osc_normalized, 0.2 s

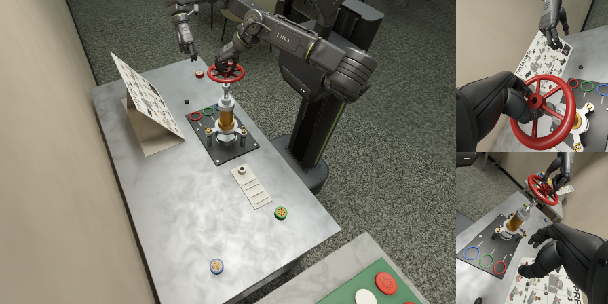R 493 -239 322, 0 0 -100, 11 99 0, 45, tips 13 10 104, 20 68 106, 5 68 105, -8 34 55, -17 33 50. L 455 -18 368, 0 0 -100, -84 54 0, 15, tips 13 -20 104, 12 -57 104, 5 -38 53, -9 -36 47, -18 -35 42. Base. Camera 816 653 916, -29 -53 -80, -88 48 0

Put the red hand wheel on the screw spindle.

[0.000, 0.000, 0.000, 0.000, 0.000, 0.000, -0.13, 0.000, 0.000, 0.000, 0.000, 0.000, 0.000, 0.000, 0.000, 0.000, 0.000, 0.000, 0.000, 0.000, 0.000, 0.000, 0.004, -0.003, -0.019, 0.000, 0.000, 0.000, 0.99, 0.000, 0.000, 0.000, 0.000, 0.000, 0.000, 0.000, 0.000, 0.000, 0.000, 0.000, 0.000, 0.000, 0.000, 0.000, 0.000, 0.000, 0.000]
